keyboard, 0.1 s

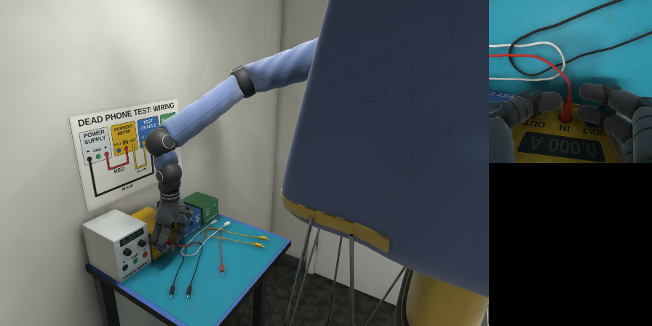R -235 619 848, -4 100 2, -44 0 -90, 20, tips 0 -22 159, 15 21 160, -15 20 160. Camera 660, 0 35 94, 100 -1 0

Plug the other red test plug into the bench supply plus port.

> r2 x1
